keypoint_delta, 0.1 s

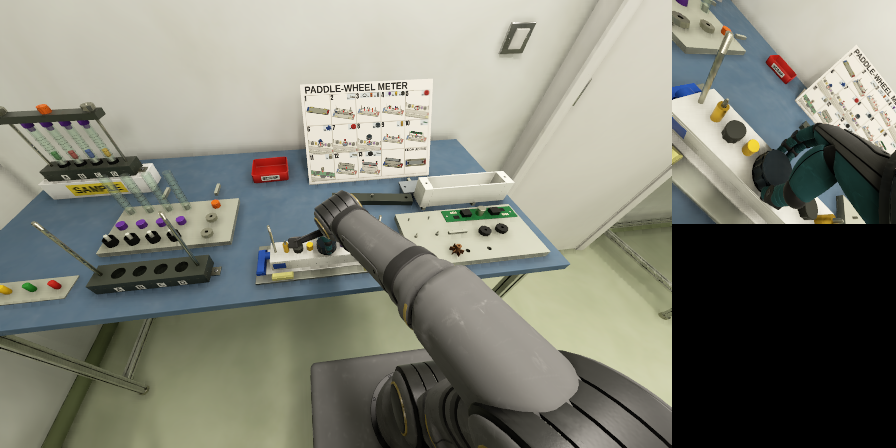R -21 463 373, 0 100 -1, -13 1 99, 40, tips 11 12 105, 20 66 105, 5 64 105. Base. Head -7 47. Camera 529, 0 73 68, 100 0 0

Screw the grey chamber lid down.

R500500499472501522527499483t503520496i499490499m500491498 B500500500
